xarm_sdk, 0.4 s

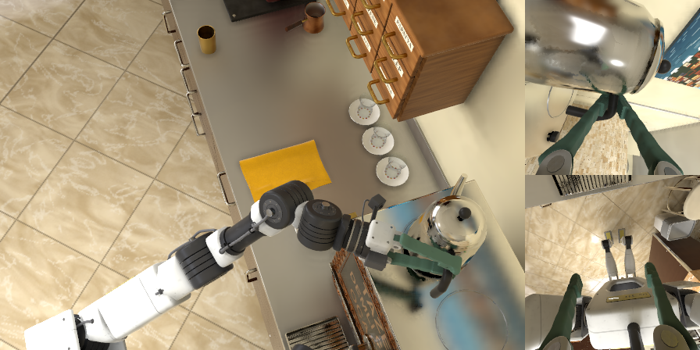R 475 35 282, -36 1 -93, 0 -100 -1, 124. L 879 110 616, 80 -60 0, 5 6 100, 10. Camera 473 -31 1591, 13 39 -91, 95 -31 0
right.set_servo_cartesian([475.3, 35.3, 281.8, -179.7, 21.2, -0.1])
right.set_gripper_position(850)
left.set_servo_cartesian([878.7, 110.1, 616.1, 90.3, 4.7, 53.2])
left.set_gripper_position(70)

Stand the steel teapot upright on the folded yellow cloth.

right.set_servo_cartesian([473.7, 35.0, 282.4, -179.7, 21.1, -0.1])
left.set_servo_cartesian([861.3, 145.7, 626.9, 90.3, 2.6, 53.8])
left.set_gripper_position(0)
